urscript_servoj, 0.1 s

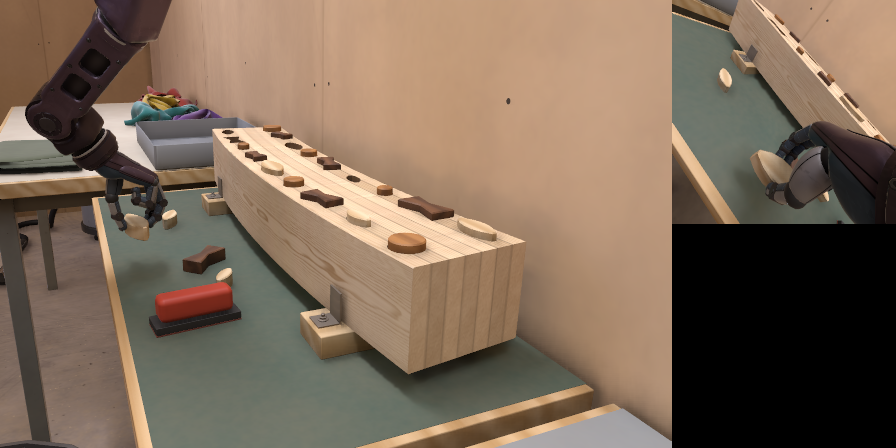R joints 24 76 -113 128 -32 -72 134, 183 -302 839, 0 0 -100, 92 -39 0, 27, tips 12 18 104, 20 58 105, 6 58 105, -8 34 48, -18 33 44. Torso joints 790. Base. Camera -438 -1009 1126, 83 47 -31, 50 -87 1
servoj([0.4190, 1.3348, -1.9643, 2.2289, -0.5536, -1.2560, 2.3307])
rq_move(171)
set_thumb([0.012, 0.018, 0.104])
set_index([0.020, 0.058, 0.105])
set_middle([0.006, 0.058, 0.105])
set_ring([-0.008, 0.034, 0.048])
set_little([-0.018, 0.033, 0.044])
set_torso([0.790])
set_base([0.000, 0.000, 0.0000])

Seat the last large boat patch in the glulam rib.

servoj([0.4891, 1.4354, -1.9073, 2.3588, -0.4405, -1.2419, 2.2314])
rq_move(218)
set_thumb([0.013, 0.031, 0.102])
set_index([0.019, 0.052, 0.104])
set_middle([0.005, 0.051, 0.103])
set_ring([-0.009, 0.036, 0.047])
set_little([-0.018, 0.034, 0.044])
